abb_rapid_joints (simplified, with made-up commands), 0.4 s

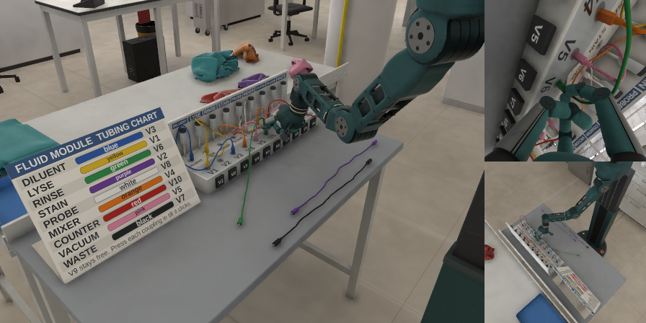R joints 24 30 70 6 -90 -26, 636 -181 962, 78 5 -63, 63 1 78, 16, tips 0 30 106, 8 5 149, -9 5 149. Torso joints 795. Base. Camera -168 782 1625, 59 -60 -54, -72 -69 0
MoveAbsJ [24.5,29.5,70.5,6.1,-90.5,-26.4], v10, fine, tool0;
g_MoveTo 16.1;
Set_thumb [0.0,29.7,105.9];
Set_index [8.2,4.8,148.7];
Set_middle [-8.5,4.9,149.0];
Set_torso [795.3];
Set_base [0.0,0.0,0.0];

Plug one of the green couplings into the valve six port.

MoveAbsJ [24.3,29.6,71.4,5.9,-91.9,-26.1], v10, fine, tool0;
g_MoveTo 0.5;
Set_index [-3.5,-1.9,141.4];
Set_middle [2.8,-1.3,141.9];
